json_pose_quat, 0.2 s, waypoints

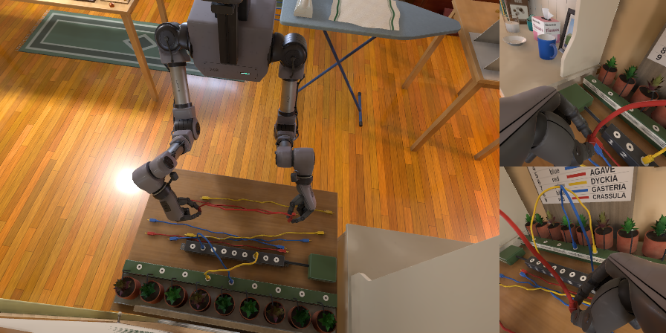R 585 -51 147, -29 63 -72, 96 20 -21, 0, tips 15 35 124, 21 55 125, 5 45 63, -12 43 56, -28 40 51. L 565 295 153, 50 -47 -72, -49 -85 21, 0, tips 15 -36 124, 21 -56 125, 5 -45 62, -12 -43 56, -28 -40 51. Base. Camera 934 152 1158, -48 -3 -87, -12 99 3
{"right": {"position": [0.585, -0.051, 0.147], "rotation": [0.341, -0.615, -0.696, -0.150], "gripper": 0.000, "thumb": [0.015, 0.035, 0.124], "index": [0.021, 0.055, 0.125], "middle": [0.005, 0.045, 0.063], "ring": [-0.012, 0.043, 0.056], "little": [-0.028, 0.040, 0.051]}, "left": {"position": [0.565, 0.295, 0.153], "rotation": [0.187, 0.906, -0.204, 0.320], "gripper": 0.000, "thumb": [0.015, -0.036, 0.124], "index": [0.021, -0.056, 0.125], "middle": [0.005, -0.045, 0.062], "ring": [-0.012, -0.043, 0.056], "little": [-0.028, -0.040, 0.051]}, "base": [0.000, 0.000, 0.000]}

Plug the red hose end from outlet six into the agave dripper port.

{"right": {"position": [0.584, -0.051, 0.146], "rotation": [0.341, -0.615, -0.695, -0.150], "thumb": [0.021, 0.057, 0.115], "index": [0.019, 0.034, 0.115], "middle": [0.005, 0.044, 0.063], "little": [-0.027, 0.039, 0.052]}, "left": {"position": [0.565, 0.295, 0.152], "rotation": [0.188, 0.906, -0.203, 0.320], "gripper": 0.001, "thumb": [0.021, -0.057, 0.116], "index": [0.019, -0.036, 0.116], "middle": [0.005, -0.044, 0.063], "ring": [-0.012, -0.043, 0.055]}, "base": [0.035, -0.002, -0.018]}
